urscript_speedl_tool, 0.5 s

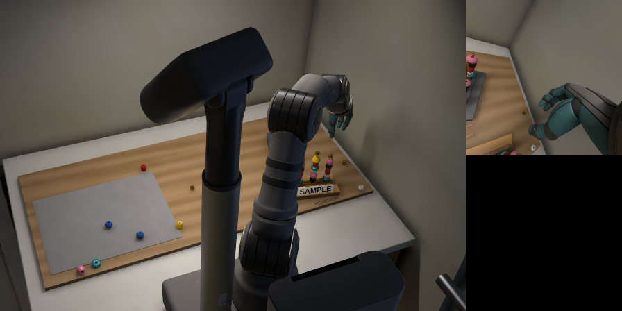R 317 987 1214, -2 100 -2, 62 3 78, 36, tips 13 15 105, 20 64 105, 6 64 105. Base. Camera 1160, 3 67 74, 100 -5 0

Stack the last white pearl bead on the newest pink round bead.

speedl(in_tool([-0.131, -0.001, 0.185, -0.03, -0.02, -0.58]), a=5)
rq_move(139)
set_thumb([0.000, 0.000, 0.000])
set_index([0.000, 0.000, 0.000])
set_middle([0.000, 0.000, 0.000])
set_base([0.000, 0.000, 0.000])
